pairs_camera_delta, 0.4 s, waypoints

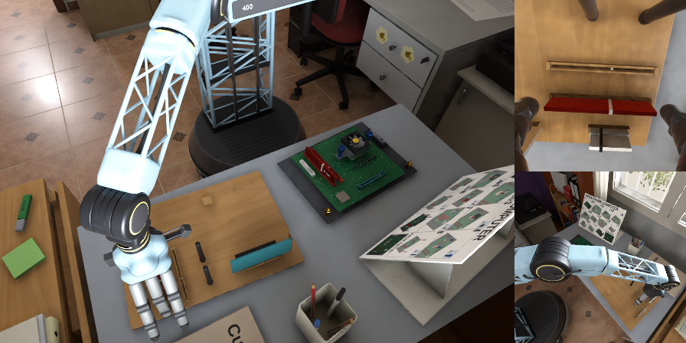R -225 233 785, 1 60 80, 38 74 -56, 147, tips 0 -86 176, 30 125 157, 0 84 178, -30 124 157. Camera 1552, -1 -61 -79

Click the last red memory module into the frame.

position x=-1 y=+3 z=+4 rotation rx=-0.1 ry=-0.2 rz=+0.1 grip=+1 thumb thumb_x=+0 thumb_y=+0 thumb_z=+0 index index_x=+0 index_y=+0 index_z=+0 middle middle_x=+0 middle_y=+0 middle_z=+0 ring ring_x=+0 ring_y=-1 ring_z=+1
